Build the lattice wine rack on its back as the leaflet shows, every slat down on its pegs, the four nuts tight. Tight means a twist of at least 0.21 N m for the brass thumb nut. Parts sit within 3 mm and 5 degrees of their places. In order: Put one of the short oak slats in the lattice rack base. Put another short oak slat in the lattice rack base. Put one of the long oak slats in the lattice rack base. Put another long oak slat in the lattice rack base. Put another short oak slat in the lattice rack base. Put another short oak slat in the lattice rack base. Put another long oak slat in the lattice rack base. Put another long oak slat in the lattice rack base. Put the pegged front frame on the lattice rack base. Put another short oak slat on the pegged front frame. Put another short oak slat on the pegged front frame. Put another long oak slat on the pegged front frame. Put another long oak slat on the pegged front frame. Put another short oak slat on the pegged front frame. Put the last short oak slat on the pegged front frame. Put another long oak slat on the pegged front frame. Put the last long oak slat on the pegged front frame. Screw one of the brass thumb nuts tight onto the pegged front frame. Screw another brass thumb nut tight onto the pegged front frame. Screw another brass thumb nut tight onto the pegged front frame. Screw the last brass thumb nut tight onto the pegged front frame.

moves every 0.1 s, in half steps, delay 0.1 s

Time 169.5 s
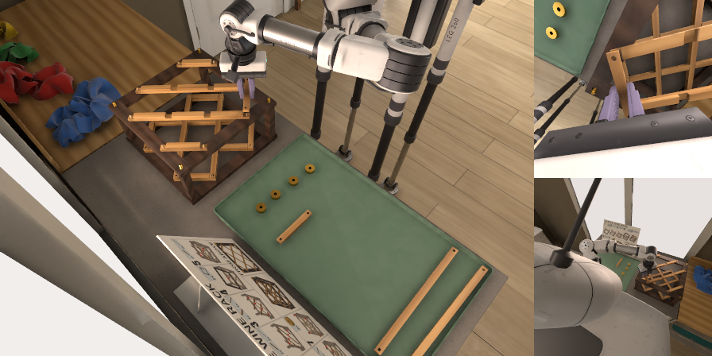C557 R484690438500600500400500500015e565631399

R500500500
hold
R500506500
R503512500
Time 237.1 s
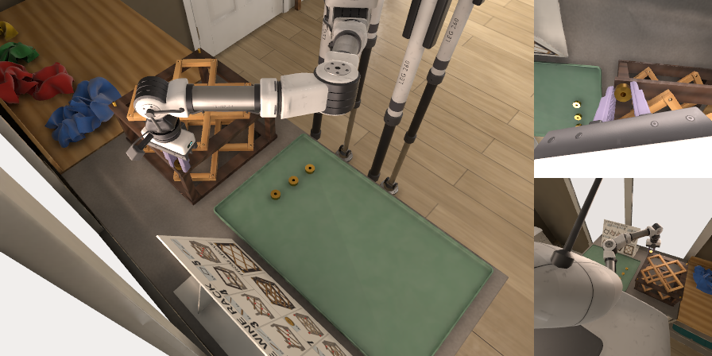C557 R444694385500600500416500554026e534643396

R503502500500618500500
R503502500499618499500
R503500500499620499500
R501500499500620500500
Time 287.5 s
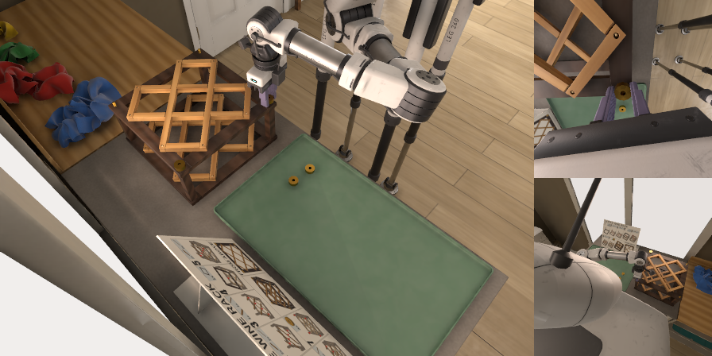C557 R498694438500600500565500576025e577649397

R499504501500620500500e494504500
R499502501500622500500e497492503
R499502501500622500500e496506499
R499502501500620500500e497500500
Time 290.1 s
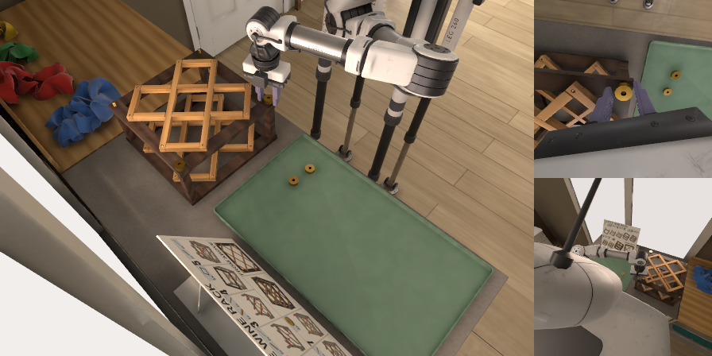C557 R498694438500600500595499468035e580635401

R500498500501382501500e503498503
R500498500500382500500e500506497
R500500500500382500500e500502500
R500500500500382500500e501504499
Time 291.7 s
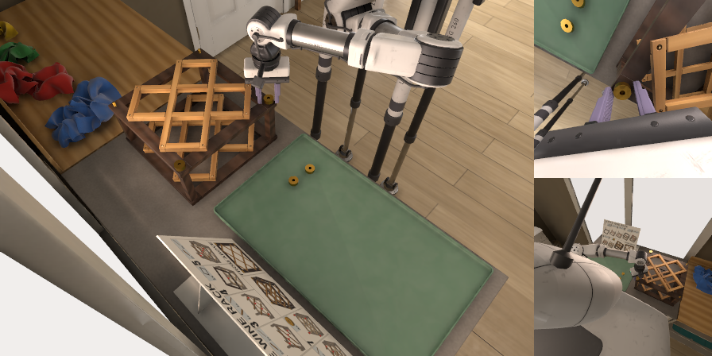C557 R498694438499600500401499487035e581632403

R500500500500476500500
hold
hold
hold
hold
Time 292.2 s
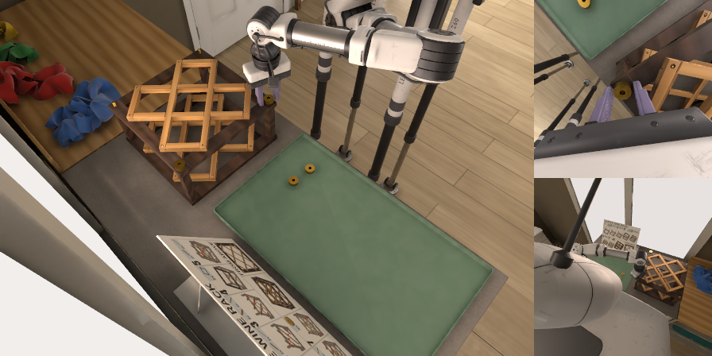C557 R498694438499600500409499458035e581630404

hold
hold
hold
R499500499500508500500
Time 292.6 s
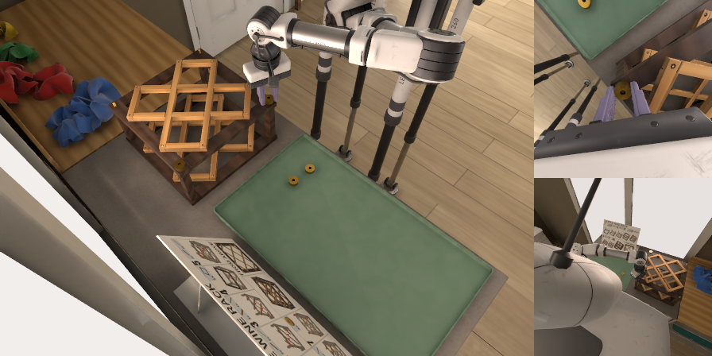C557 R498694438499600500409499458026e581630404

R499500501500546500500
R499500501500588500500e490548479
R499502501500608500500
R499502501500610500500
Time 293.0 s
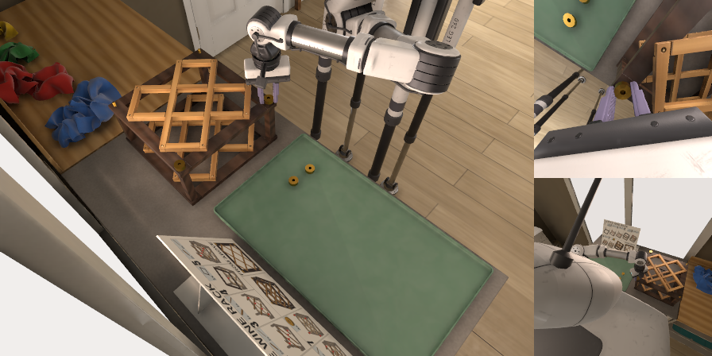C557 R498694438500600500400500501026e580635401

R499502501500612500500
R497502500500612500500e485558481
R497502500500612500500
R497502500500612500500e496522493
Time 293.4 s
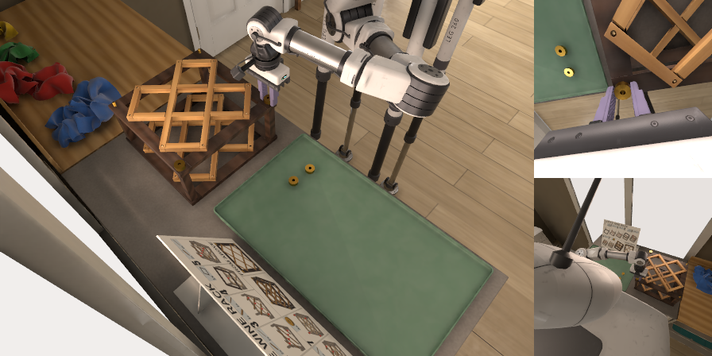C557 R498694438500600500433500574026e578646397

R499502501501612501500e499512499
R499502501501612501500e501502501
R499502501500614500500e499506499
R499502501500612500500e501496501
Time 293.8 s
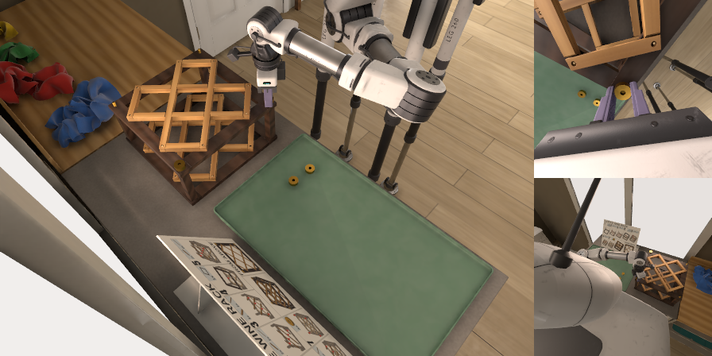C557 R498694438500600500510500599025e577650397

R499502501501612499500e499502499
R499502501501612499500e500496500
R497502503500612500500e497506497
R497502503500612500500e496494501
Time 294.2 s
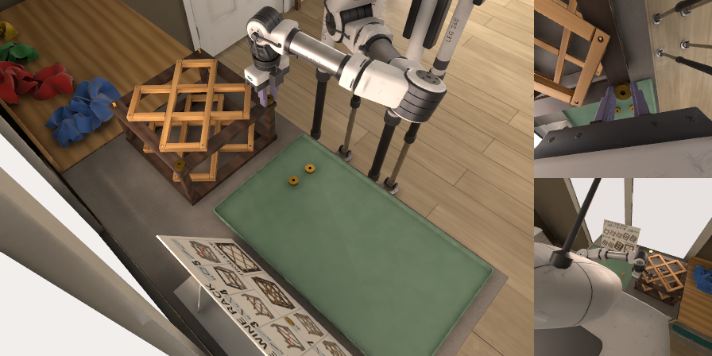C557 R498694438500600500581500559025e577649397

R497502503500612500500e496504499
R499502501500612500500e501496501
R499502501500614500500e497502500
R499502501500614500500e499496501
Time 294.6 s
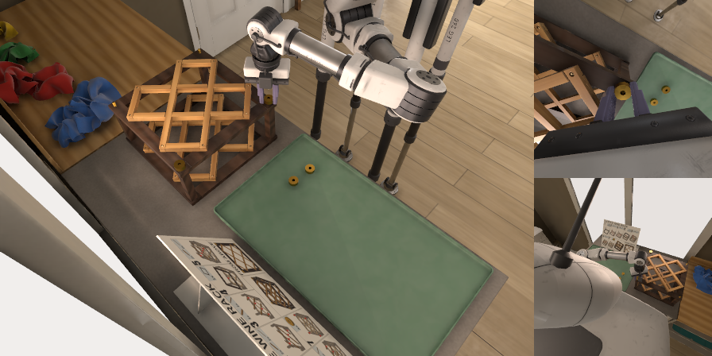C557 R498694438500600500598500480025e577650397

R499502501500614500500e496506499
R499502501500608500500e494512497
R499502501500568500500
R497502503500526500500
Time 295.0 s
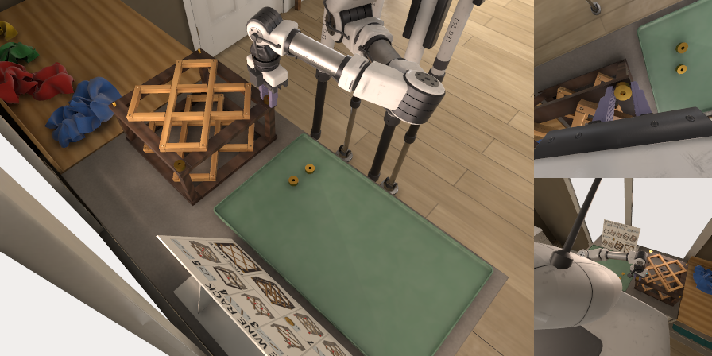C557 R498695438500600500557500418028e577651396

hold
hold
R499500501500530500500e500498500
R499500501500560500500e506484503
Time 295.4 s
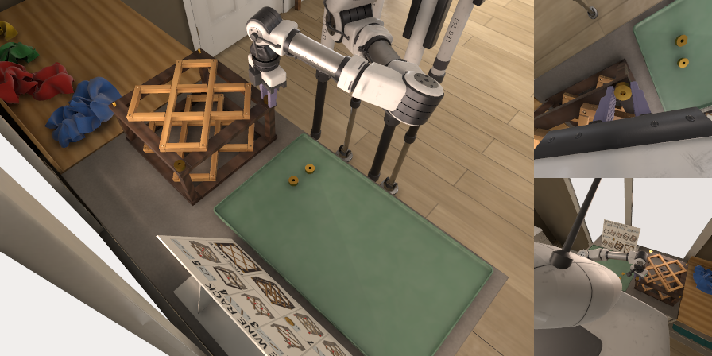C557 R498695438500600500550500414027e576651396

R499500501500570500500e501492501
R500500503500570500500
R500500503500572500500
R499502501500568500500
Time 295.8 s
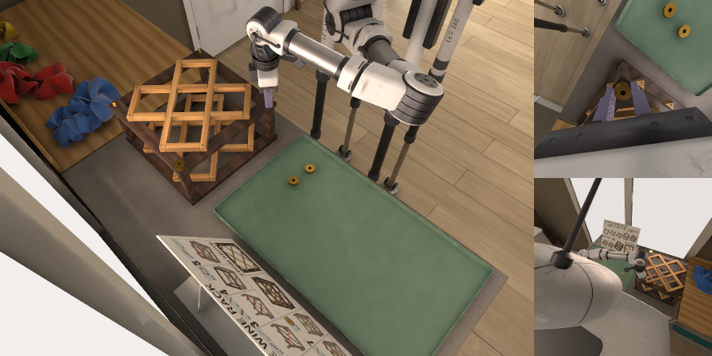C557 R498695438500600499502499400028e576651396

R500502503500544500500
hold
hold
R501502501501502499515
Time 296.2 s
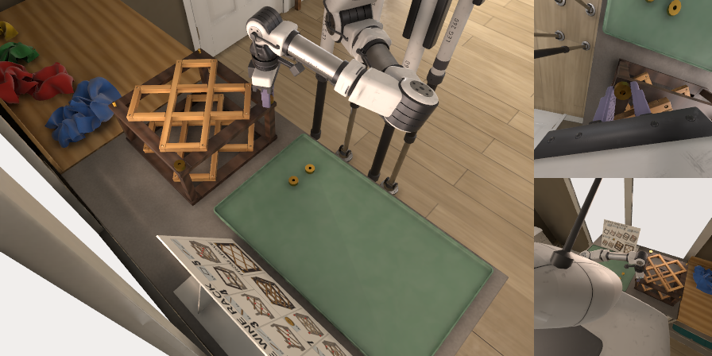C557 R498695438500600499477499403027e575655395

R501502501501502499513
hold
hold
hold
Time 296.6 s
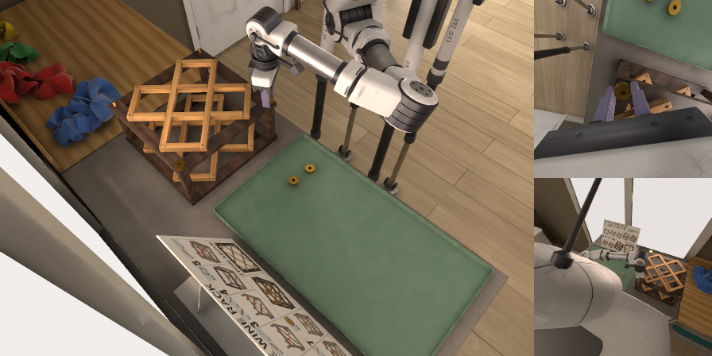C557 R498695438500600500476500403033e575655395

R500500500
R500494500500498500500
R503468497500490500500
R510444490500478500500
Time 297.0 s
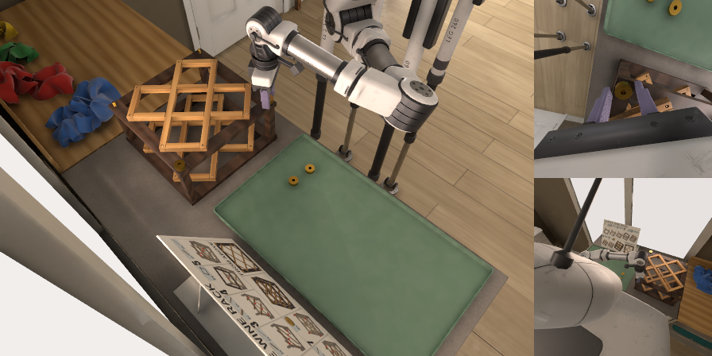C557 R498694438500600500477500403040e575655395

R524450473500452500500e547460519
R539470456500430500500e582446537
R549494447500420500500e600442553
R553514448500418500503e594466553
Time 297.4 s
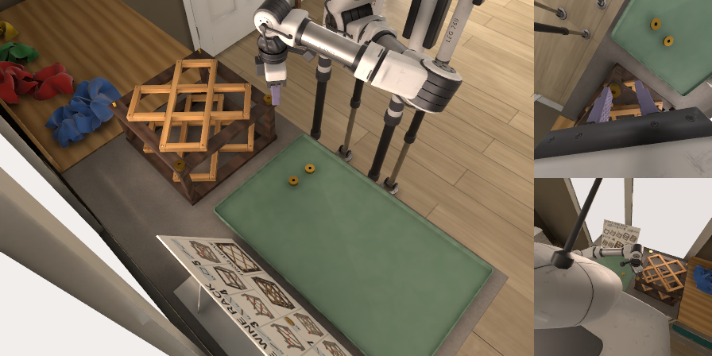C557 R504685431500600500518500402040e584646400

R553530448500418500500e582492549
R550538448500418500500
R544544451500418500500
R540550455500418500495
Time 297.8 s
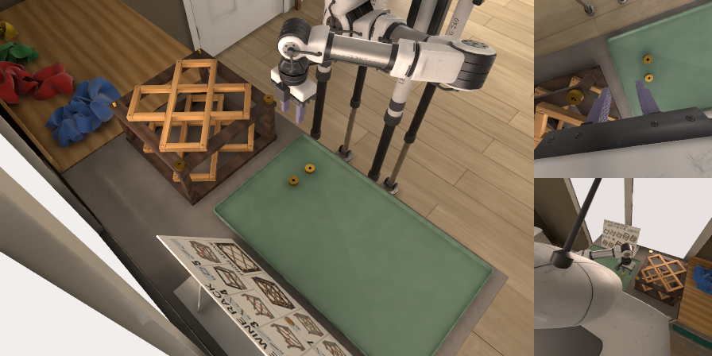C557 R515691420500600500572500431043e603642410

R536556459500418500500
R533560462500418500500
R529564466499420499505
R523568472499420499500
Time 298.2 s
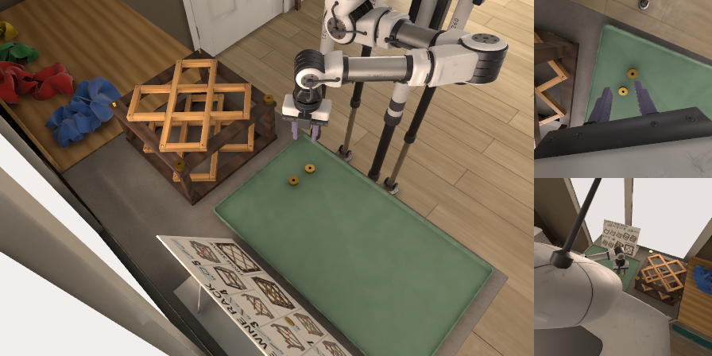C557 R523704411500600501599500486038e612644417

R519570479499418501500
R516570485499422501500
R511564492500446500500
R506550494500472500500
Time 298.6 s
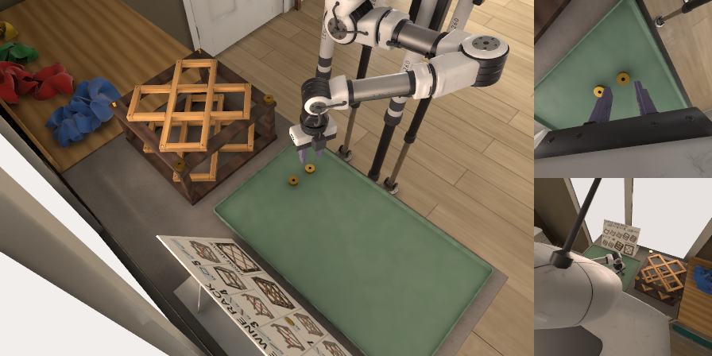C557 R527720407500600500590500543038e615647419

R503528497
hold
hold
hold
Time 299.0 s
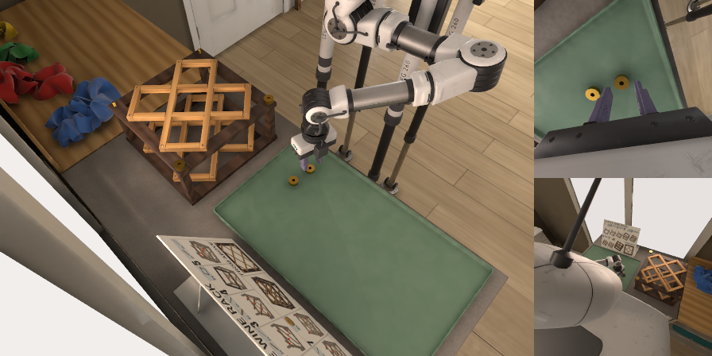C557 R527725406500600500587500549038e615650419

R496502501
R493506504
R494512503
R499518501
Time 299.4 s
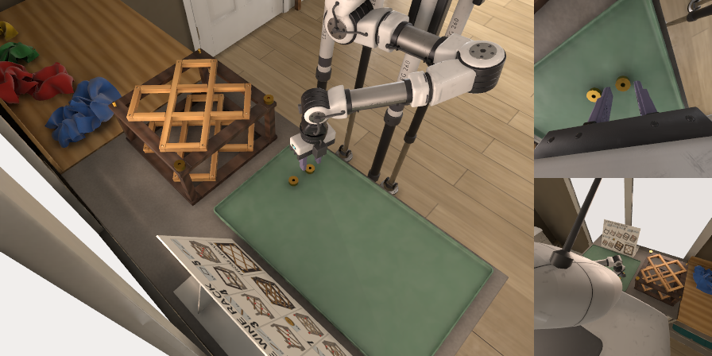C557 R526726407500600500587500549038e615651418

R499520501
R499520499
R499520499
R500518500500498500500
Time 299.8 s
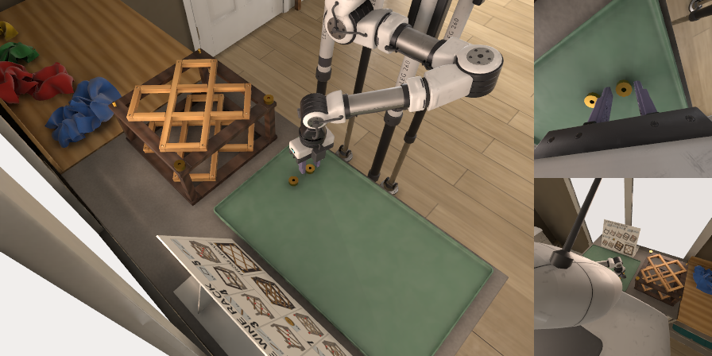C557 R526730407500600500587500549038e614653417

R501512499
hold
R500500500
R500498500500500500462
hold
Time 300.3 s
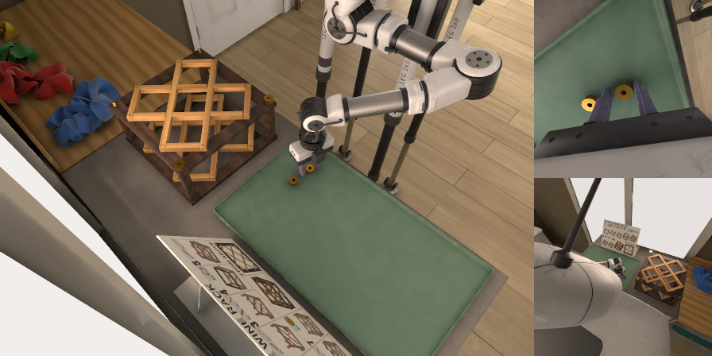C557 R526732407500600500587500550038e614654417

R500500500
hold
hold
hold
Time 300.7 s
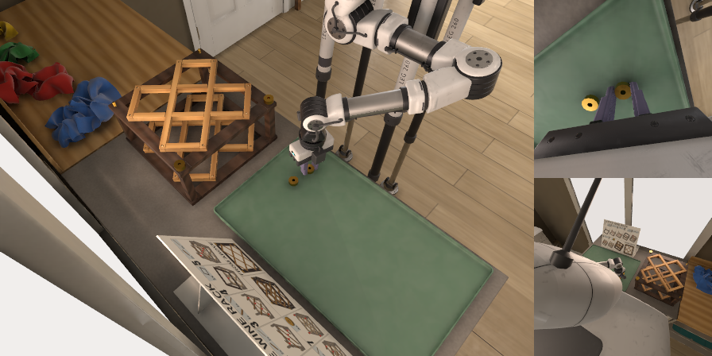C557 R526732407500600500587500550025e614654417

hold
R499490501
R499478501
R500460500
R500446500
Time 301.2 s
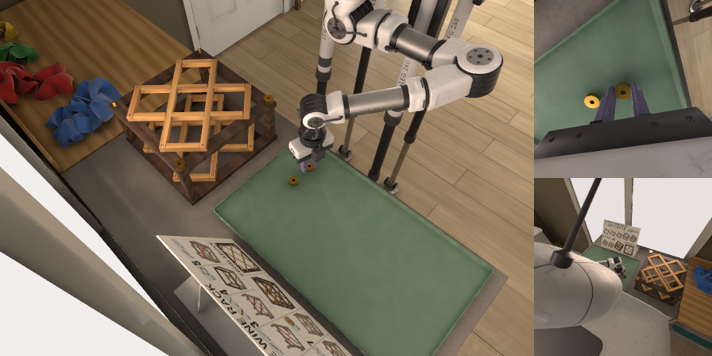C557 R526729407500600500587500550025e614653417

R500446500
R499456499
R499470499
R500482500
